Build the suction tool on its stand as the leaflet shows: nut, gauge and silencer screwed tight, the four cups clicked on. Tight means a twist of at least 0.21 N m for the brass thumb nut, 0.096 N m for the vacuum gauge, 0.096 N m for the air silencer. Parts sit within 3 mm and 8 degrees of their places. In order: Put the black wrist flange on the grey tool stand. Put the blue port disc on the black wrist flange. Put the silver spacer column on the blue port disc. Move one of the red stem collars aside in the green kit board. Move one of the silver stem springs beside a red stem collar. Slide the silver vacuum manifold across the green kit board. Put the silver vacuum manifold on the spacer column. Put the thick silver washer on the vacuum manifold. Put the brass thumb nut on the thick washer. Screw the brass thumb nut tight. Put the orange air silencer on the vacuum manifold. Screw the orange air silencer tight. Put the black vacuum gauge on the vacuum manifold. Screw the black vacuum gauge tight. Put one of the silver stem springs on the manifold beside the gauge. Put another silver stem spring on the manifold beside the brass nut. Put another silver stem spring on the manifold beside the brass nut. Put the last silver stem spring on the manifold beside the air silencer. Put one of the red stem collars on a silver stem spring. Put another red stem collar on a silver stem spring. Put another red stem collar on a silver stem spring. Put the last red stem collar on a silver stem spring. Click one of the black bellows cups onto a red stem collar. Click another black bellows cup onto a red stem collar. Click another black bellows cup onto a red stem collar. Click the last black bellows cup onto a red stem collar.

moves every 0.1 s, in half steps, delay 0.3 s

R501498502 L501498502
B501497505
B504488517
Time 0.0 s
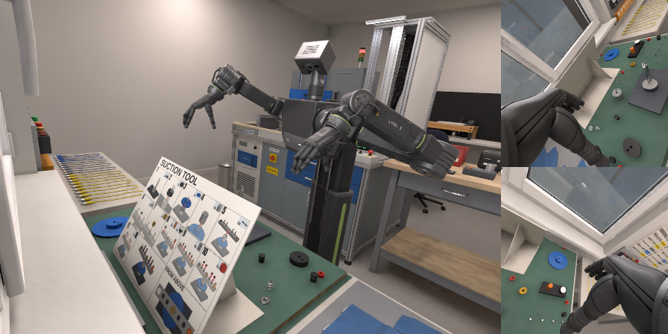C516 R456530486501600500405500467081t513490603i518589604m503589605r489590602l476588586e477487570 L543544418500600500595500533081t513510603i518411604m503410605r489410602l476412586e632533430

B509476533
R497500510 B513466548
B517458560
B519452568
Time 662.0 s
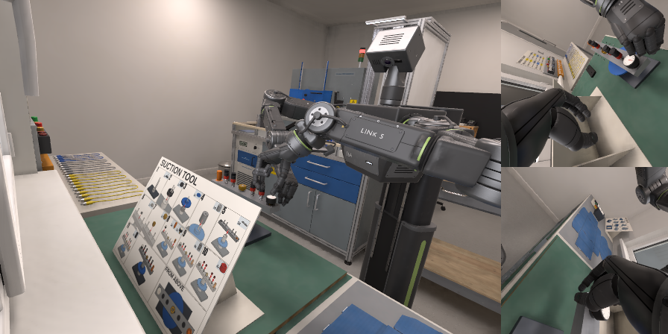C516 R530578439478597488549500413000t513531604i514548605m505536562r492534556l482533550e524506533 L513552397476594475573500431026t512480605i519442605m505441605r492467555l482467550e597520345

R499502502
R496504501
R494504500
R492504500
R494502498
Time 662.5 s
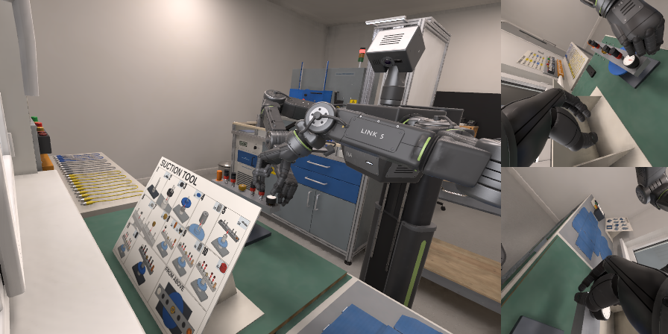C516 R530578439478597488549500413000t513531604i514548605m505536562r492534556l482533550e524507533 L513552396476594475573500431026t512480605i519442605m505441605r492467555l482467550e597520345

R496502499
R498500499
R498498501
R499498502
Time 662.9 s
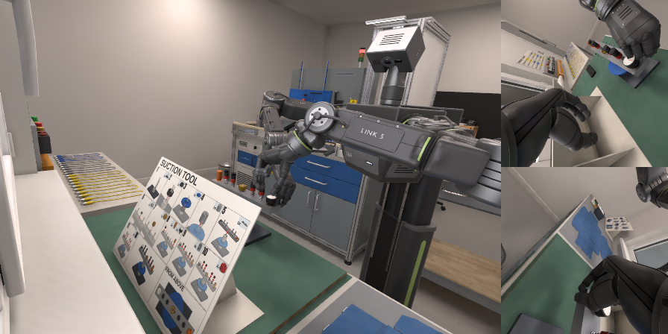C516 R528579439478597488549500413000t513531604i514548605m505536562r492534556l482533550e524508532 L513552396476594475573500431026t512480605i519442605m505441605r492467555l482467550e597520345

hold
hold
R500498500
R498498499
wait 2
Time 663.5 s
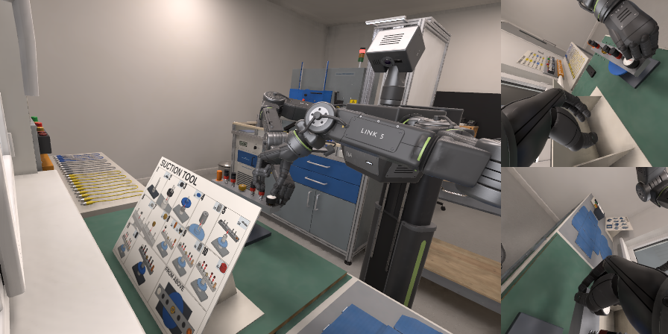C516 R527579438478597488549500413000t513531604i514548605m505536562r492534556l482533550e524508532 L513552396476594475573500431026t512480605i519442605m505441605r492467555l482467550e597520345

hold
R500500500
R499500498
hold
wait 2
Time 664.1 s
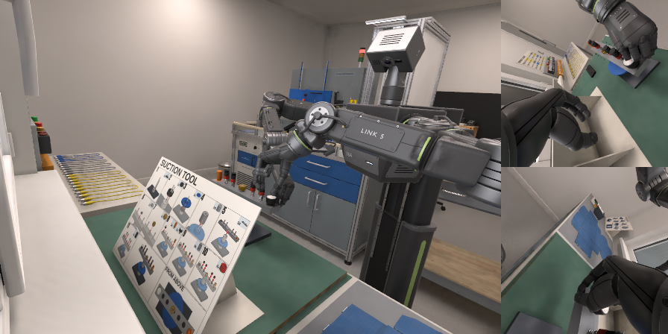C516 R527579438478597488549500413000t513531604i514547605m505536562r492534556l482533550e524508532 L513552397476594475573500431026t512480605i519442605m505441605r492467555l482467550e597520345

hold
R498500499
hold
R498500499
R498500499
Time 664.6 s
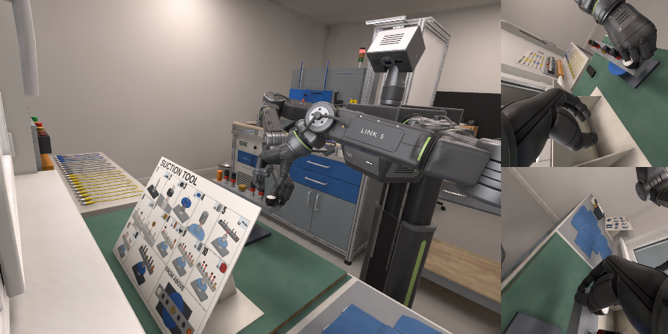C516 R527579438478597488549500413000t513531604i514547605m505536562r492534556l482533550e524509532 L513552397476594475573500431026t512480605i519442605m505441605r492467555l482467550e597520345

hold
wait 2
R498500499
hold
R498500499
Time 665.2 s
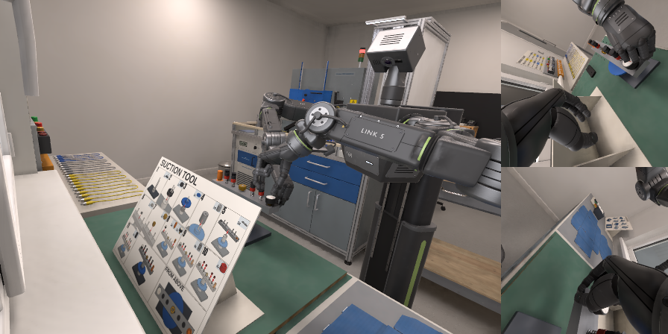C516 R526579437478597488549500413000t513531604i514546605m505536562r492534556l482533550e524509532 L513552397476594475573500431026t512480605i519442605m505441605r492467555l482467550e597520345

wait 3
R498500499
R499500498
hold
hold
R498500499
hold
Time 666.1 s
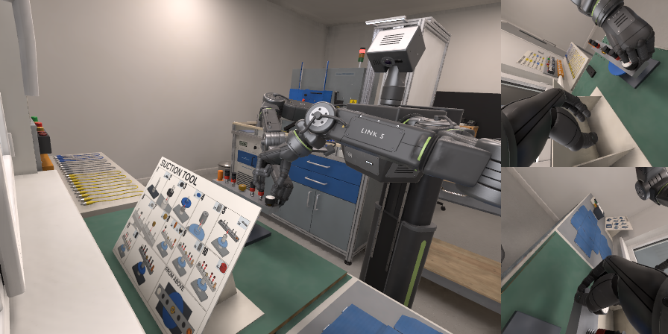C516 R526579437478597488549500413000t513531604i514546605m505536562r492534556l482533550e523509531 L513552397476594475573500431026t512480605i519442605m505441605r492467555l482467550e597520345

hold
R505492505
R509482511
R511464513
R511452511e506470514
R508458508
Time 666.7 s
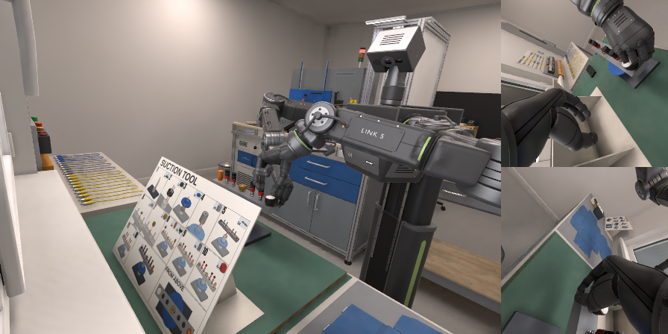C516 R526578437478597488549500413000t513531604i514547605m505536562r492534556l482533550e523509531 L513552397476594475573500431026t512480605i519442605m505441605r492467555l482467550e597520345

hold
hold
hold
hold
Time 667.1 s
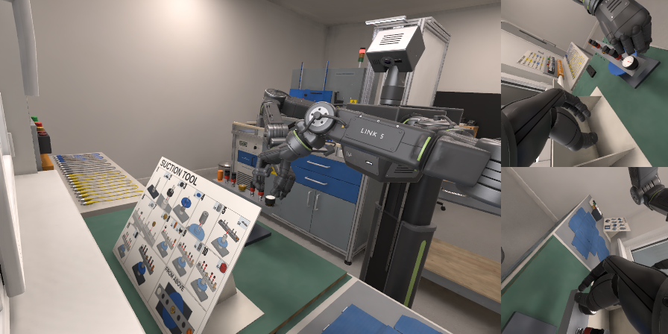C516 R527572439477597488549500413000t513531604i514548605m505536562r492534556l482533550e524505534 L513552396476594475573500431026t512480605i519442605m505441605r492467555l482467550e597520345

hold
R507464498500506500500t500493500i499506500
R508428492500512500500t500488500i499512500
R509396490500518500500t500483500i499517500e517432498
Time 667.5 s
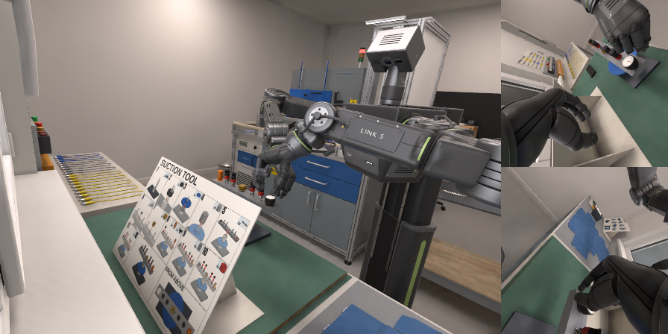C516 R527571438478597488549500413000t513531604i514548605m505536562r492534556l482533550e525504534 L513552396476594475573500431026t512480605i519442605m505441605r492467555l482467550e597520345

R511386491500520500500e522424502
R513382491500520500500e525426501
R513382491500520500500e527430501
R512386493500518500500e527436499
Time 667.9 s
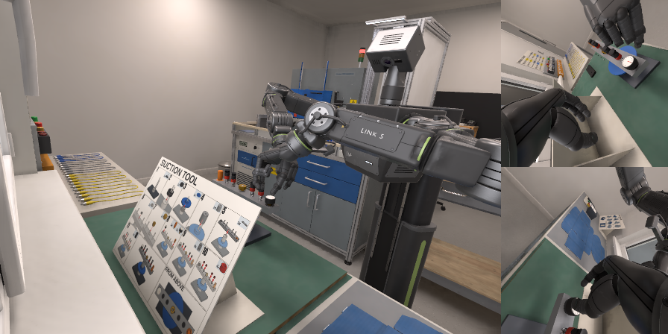C516 R528563437477597489544500410014t513521604i513558605m505536562r492534556l482533550e526499534 L513552397476594475573500431026t512480605i519442605m505441605r492467555l482467550e597520345

R512396493500518500500
R509426496
hold
hold
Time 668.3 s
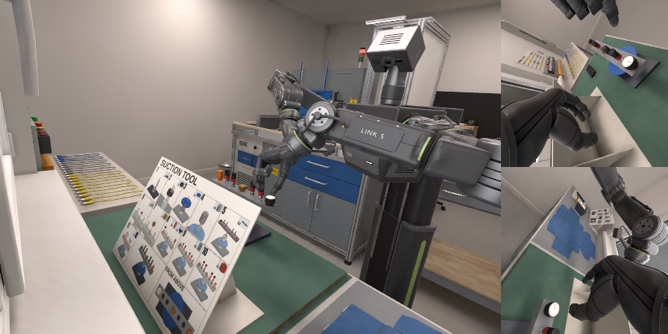C516 R530541436476597492532501405025t513513604i512565605m505536562r492534556l482533550e530486534 L513552396476594475573500431026t512480605i519442605m505441605r492467555l482467550e597520345

hold
hold
hold
hold
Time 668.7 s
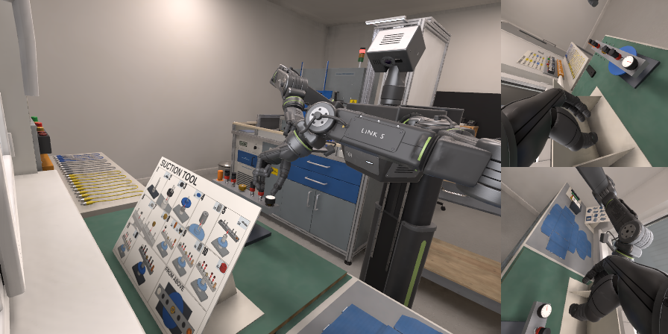C516 R530534435476597493529501404025t513513604i512565605m505536562r492534556l482533550e533481534 L513552396476594475573500431026t512480605i519442605m505441605r492467555l482467550e597520345

hold
hold
hold
hold
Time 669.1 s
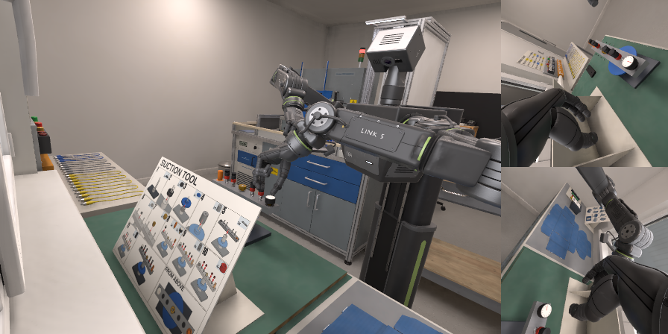C516 R530534435476597493529501404025t513513604i512565605m505536562r492534556l482533550e533481534 L513552396476594475573500431026t512480605i519442605m505441605r492467555l482467550e597520345

hold
hold
hold
hold
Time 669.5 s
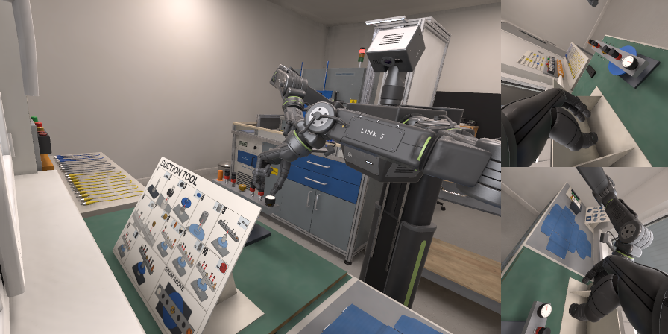C516 R530534435476597493529501404025t513513604i512565605m505536562r492534556l482533550e533481534 L513552396476594475573500431026t512480605i519442605m505441605r492467555l482467550e597520345

done
